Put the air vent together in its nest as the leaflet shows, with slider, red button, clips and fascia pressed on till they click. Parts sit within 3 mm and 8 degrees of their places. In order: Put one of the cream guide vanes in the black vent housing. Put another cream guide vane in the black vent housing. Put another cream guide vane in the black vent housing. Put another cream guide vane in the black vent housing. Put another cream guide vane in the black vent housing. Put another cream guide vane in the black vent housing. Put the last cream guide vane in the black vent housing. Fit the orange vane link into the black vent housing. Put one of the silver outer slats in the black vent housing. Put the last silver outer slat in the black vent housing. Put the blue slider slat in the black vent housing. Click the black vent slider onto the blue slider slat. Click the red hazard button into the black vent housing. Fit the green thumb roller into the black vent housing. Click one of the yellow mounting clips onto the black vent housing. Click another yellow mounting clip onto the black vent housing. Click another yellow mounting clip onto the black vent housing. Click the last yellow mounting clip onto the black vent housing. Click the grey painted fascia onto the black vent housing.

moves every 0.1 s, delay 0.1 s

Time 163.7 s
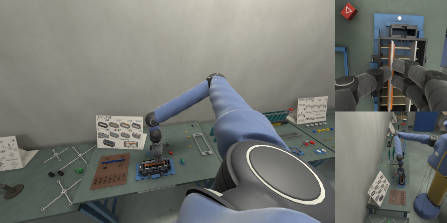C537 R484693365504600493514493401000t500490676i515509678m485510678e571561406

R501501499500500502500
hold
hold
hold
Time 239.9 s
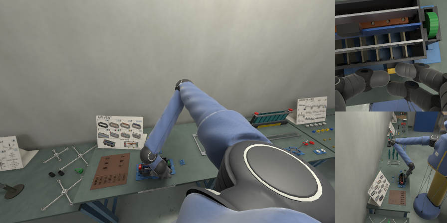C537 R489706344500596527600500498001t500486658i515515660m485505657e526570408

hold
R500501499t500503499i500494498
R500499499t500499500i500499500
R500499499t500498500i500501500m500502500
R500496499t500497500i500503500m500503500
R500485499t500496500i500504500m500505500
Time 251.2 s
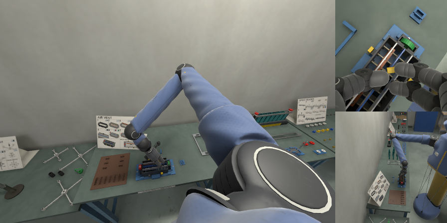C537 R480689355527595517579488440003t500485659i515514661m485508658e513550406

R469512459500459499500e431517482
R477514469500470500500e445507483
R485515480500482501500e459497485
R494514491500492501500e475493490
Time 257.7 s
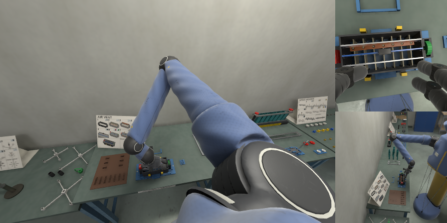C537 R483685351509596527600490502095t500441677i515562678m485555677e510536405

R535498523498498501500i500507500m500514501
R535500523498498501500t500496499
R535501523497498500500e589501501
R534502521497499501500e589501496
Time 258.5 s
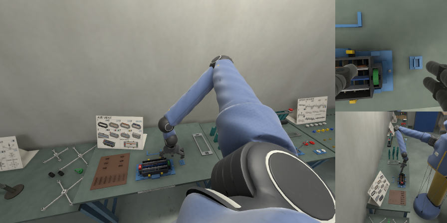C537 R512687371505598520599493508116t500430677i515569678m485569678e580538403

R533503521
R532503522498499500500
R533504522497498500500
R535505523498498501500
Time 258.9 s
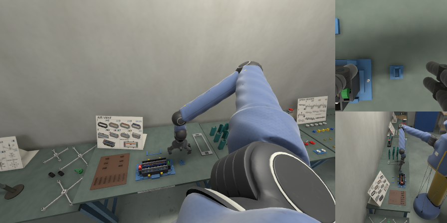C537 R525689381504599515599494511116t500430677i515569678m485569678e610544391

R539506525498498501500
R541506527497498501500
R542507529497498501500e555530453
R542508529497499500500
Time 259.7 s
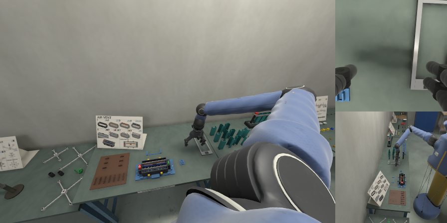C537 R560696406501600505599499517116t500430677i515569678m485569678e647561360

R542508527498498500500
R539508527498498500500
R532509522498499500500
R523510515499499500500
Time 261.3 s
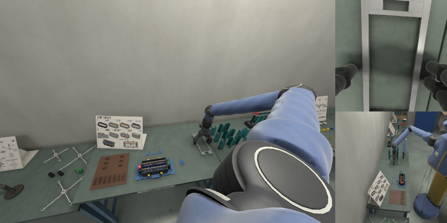C537 R579712419501600500598500519116t500430677i515569678m485569678e645559362

hold
hold
Rt500507500i500496500m500496500
Rt500515500i500488500m500488500
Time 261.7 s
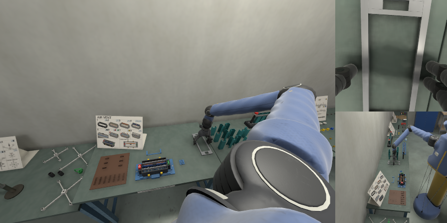C537 R579712419501600500598499519115t500432677i515569678m485568678e645559362

hold
Rt500507500i500488500m500487500
Rt500492500i500499500m500499500
Rt500505501i500491501m500491501
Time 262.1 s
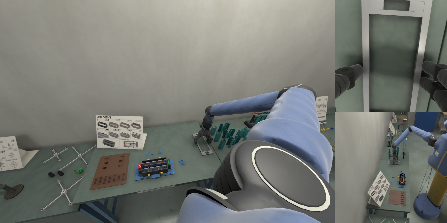C537 R579712419500600500598499519098t500439677i515560678m485560678e645559362

Rt500520499i500483500m500483500
Rt500534496i500471498m500471498
hold
Rt500532495i500470497m500470497
Ri500471497
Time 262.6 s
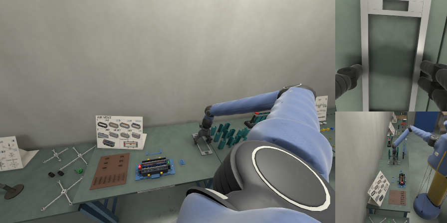C537 R579712419501600500598499519094t500442677i515558678m485558678e645559362

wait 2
R496488496500501501500
R490476493500504501500
R476471485500511501500
R461474476499517500500
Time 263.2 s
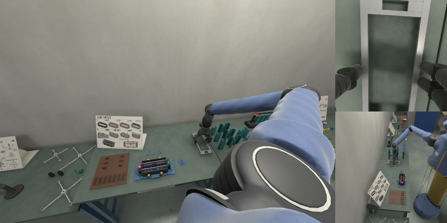C537 R575705416500600501599500511093t500441677i515557678m485557678e647559359

R450477471499521500500
R447480470500522500500
R447483468500522500500
R446484468499523500500
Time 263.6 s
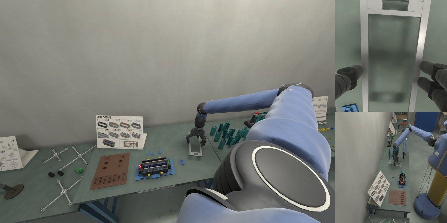C537 R554696404500600501598500480093t500441677i515557678m485557678e641558367

R446484468499523501500
R446484468499523501500
R447485467499523500500
R446487468499523500500
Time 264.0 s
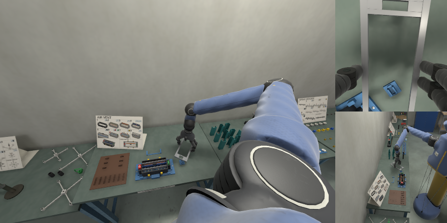C537 R531691391500600500585500448093t500441677i515557678m485557678e627557379

R446489469500523500500
R445490468500524500500
R446491467499524501500e447500530
R445492467499523501500e443498530
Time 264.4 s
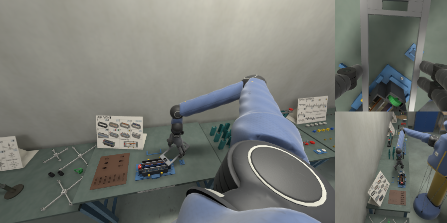C537 R509687377500600500563500422093t500441677i515557678m485557678e606558393

R445493468500523500500e438501529
R447495468500523500500e437504525
R448498468499523501500e438505520
R452502470499521501500e439507515
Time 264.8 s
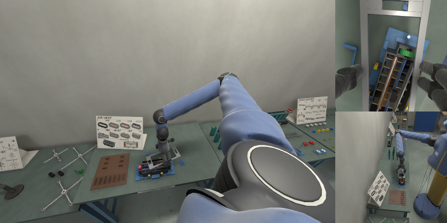C537 R487685364500600500533500406093t500441677i515557678m485557678e577557404

R463504478500516500500
R477508486500510500500
R491514492
R498514496
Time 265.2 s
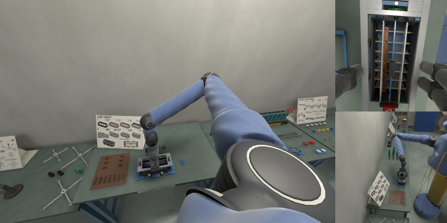C537 R476689358500600500517500401093t500441677i515557678m485557678e562561408

R501508499500500501500
hold
hold
hold
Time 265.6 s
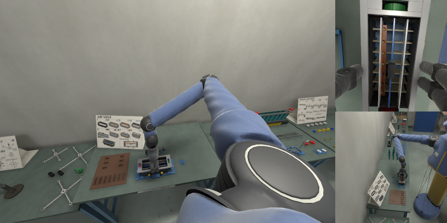C537 R476692358499600500517500401093t500441677i515557678m485557678e561563407

R499500498
R500502498499500499500
R500503499
R500502499
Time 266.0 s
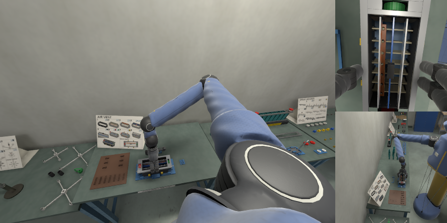C537 R476693358500600499517499401093t500441677i515557678m485557678e561563408

hold
hold
hold
R499498499499500499500
R499498500497500499500
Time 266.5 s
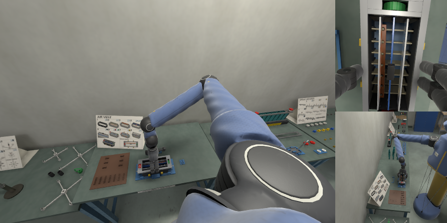C537 R476693358500600499517499401093t500441677i515557678m485557678e561564407

R499499500497500499500
R499499500497500499500
R499499499
R500499499
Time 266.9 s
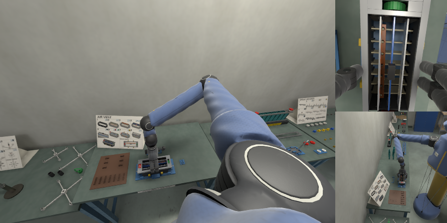C537 R476693358502600494517494402093t500441677i515557678m485557678e561564407

R500499497
R500499497
R500499497502500501500
R500500497503500501500
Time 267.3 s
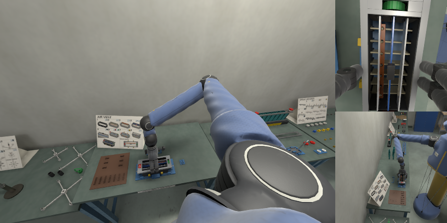C537 R476694358502600495517494402093t500441677i515557678m485557678e561564407

R500500497503500500500
R500500498503500500500
R500500499
R500500499
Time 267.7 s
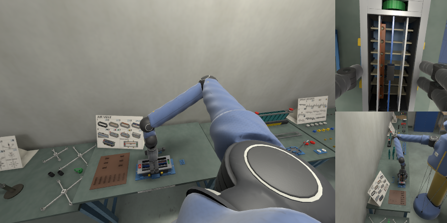C537 R476694358501600499517499401093t500441677i515557678m485557678e560564408

hold
hold
R500501499
R500502499
R500504499
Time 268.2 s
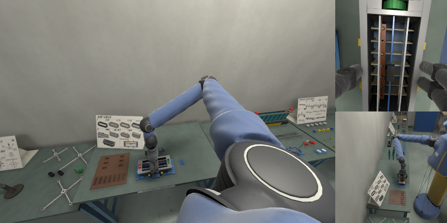C537 R476694358501600499517499401093t500441676i515557678m485557678e560565408

R500506499
R500507499
R500506499
R500507499
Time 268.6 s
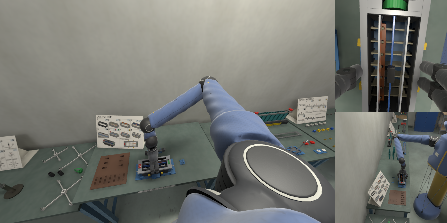C537 R476695358501600499517499401093t500441676i515557678m485557678e560565408

R500508499
R500508499
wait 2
R500504499t500517500i500486500m500486500
R500501499t500499500i500499500m500499500
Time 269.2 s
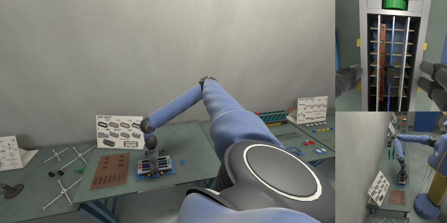C537 R476696359501600499517499401094t500441676i515557678m485557678e560566408

R500500499t500498500i500501500m500501500
Rt500497500i500502500m500502500
Rt500497500i500503500m500503500
R500496498t500493500i500507500m500507500e502495500
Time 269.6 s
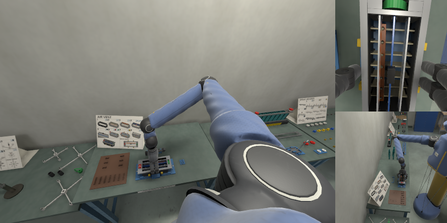C537 R476696358501600499517499401100t500437676i515560678m485560678e560566407

R500484496t500488500i500515500m500515500
R500471493i500512500m500512500
R502458484501500500500i500507500m500507500
R504450477501500501500e503474500
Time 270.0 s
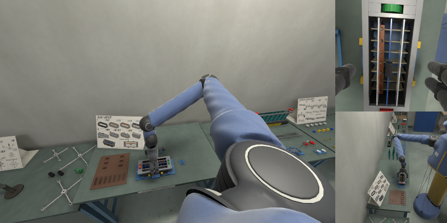C537 R476686355501600499517499401124t500426676i515573678m485573678e561560408

R504454476e499470502
R503465481
R501481489e493477500
hold
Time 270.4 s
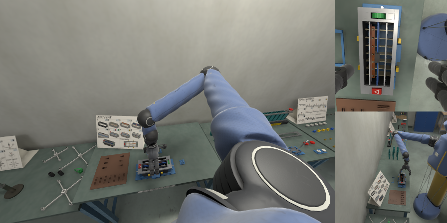C537 R478671348499600500517500401125t500426676i515573678m485573678e558549409

R499498499
hold
hold
hold
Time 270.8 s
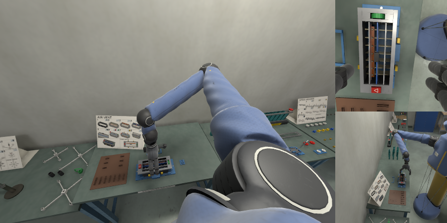C537 R478671348500600500517500401125t500426676i515573678m485573678e558547408

R500499498
hold
hold
hold
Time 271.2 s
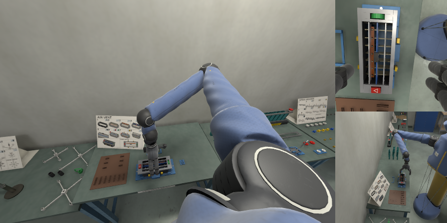C537 R478671348500600500517500401125t500426676i515573678m485573678e558547408

hold
hold
hold
hold
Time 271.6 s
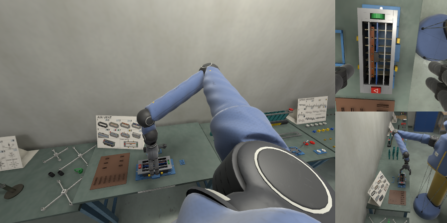C537 R478671348500600500517500401125t500426676i515573678m485573678e558547408

done
